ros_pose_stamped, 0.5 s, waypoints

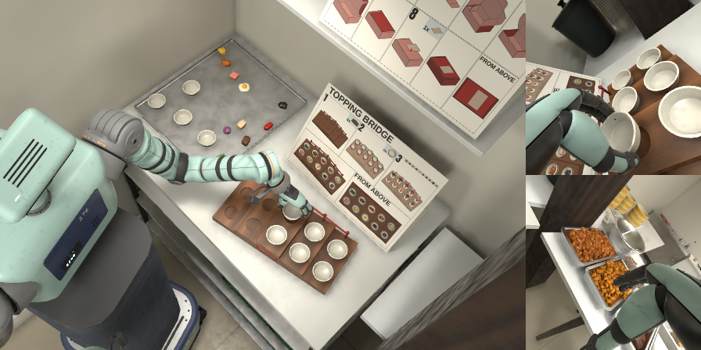R 390 -210 284, 0 0 -100, 100 0 0, 81, tips 13 -10 103, 18 89 104, 3 89 105. L 443 379 99, 0 0 -100, -99 -11 0, 46, tips 13 -9 104, 18 -68 105, 3 -68 105. Base. Camera 590 -222 1448, -18 44 -88, 90 44 3
right_pose: {position: {x: 0.3899, y: -0.2104, z: 0.2838}, orientation: {x: -0.707, y: -0.707, z: 0.001, w: 0.001}}
right_gripper: {position: 0.0806}
right_thumb: {thumb_x: 0.0126, thumb_y: -0.0103, thumb_z: 0.1033}
right_index: {index_x: 0.0178, index_y: 0.0890, index_z: 0.1043}
right_middle: {middle_x: 0.0034, middle_y: 0.0895, middle_z: 0.1053}
left_pose: {position: {x: 0.4427, y: 0.3785, z: 0.0992}, orientation: {x: 0.745, y: -0.667, z: -0.002, w: 0.001}}
left_gripper: {position: 0.0463}
left_thumb: {thumb_x: 0.0126, thumb_y: -0.0089, thumb_z: 0.1042}
left_index: {index_x: 0.0176, index_y: -0.0677, index_z: 0.1050}
left_middle: {middle_x: 0.0031, middle_y: -0.0680, middle_z: 0.1052}
base: {forward: 0.0000, left: 0.0000, turn_left: 0.000}

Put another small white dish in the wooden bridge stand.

right_pose: {position: {x: 0.3889, y: -0.2094, z: 0.2841}, orientation: {x: -0.707, y: -0.707, z: 0.001, w: 0.000}}
left_pose: {position: {x: 0.4422, y: 0.3781, z: 0.0821}, orientation: {x: 0.745, y: -0.667, z: 0.000, w: 0.000}}
left_gripper: {position: 0.0314}
left_thumb: {thumb_x: 0.0137, thumb_y: -0.0192, thumb_z: 0.1034}
left_index: {index_x: 0.0172, index_y: -0.0595, index_z: 0.1042}
left_middle: {middle_x: 0.0034, middle_y: -0.0649, middle_z: 0.1046}
